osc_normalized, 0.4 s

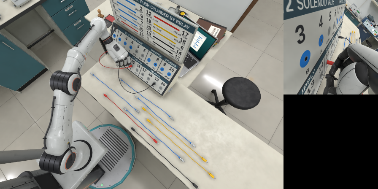R 697 214 76, -9 -4 -100, 0 -100 4, 0, tips 25 52 154, 26 79 156, 9 65 89, -14 61 79, -31 60 72. Base. Camera 382 -278 892, 24 26 -93, 64 -76 -5

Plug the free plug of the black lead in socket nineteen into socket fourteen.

[0.016, 0.001, -0.011, 0.000, 0.000, 0.000, 1.00, 0.000, 0.000, 0.000, 0.000, 0.000, 0.000, 0.000, 0.000, 0.000, 0.000, 0.000, 0.000, 0.000, 0.000, 0.000, 0.000, 0.000, 0.000]
